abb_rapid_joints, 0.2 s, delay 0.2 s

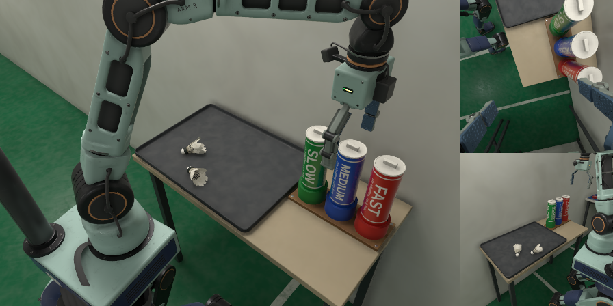R joints 30 20 -29 79 9 84 41, 346 -384 377, 0 0 -100, 99 -16 0, 138. Torso joints 280. Camera -214 -517 845, 60 46 -66, 56 -82 -6
MoveAbsJ [29.7,20.0,-28.6,78.6,9.4,83.7,41.4], vmax, fine, tool0;
g_MoveTo 137.9;
Set_torso [279.5];

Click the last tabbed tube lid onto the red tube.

Stop;
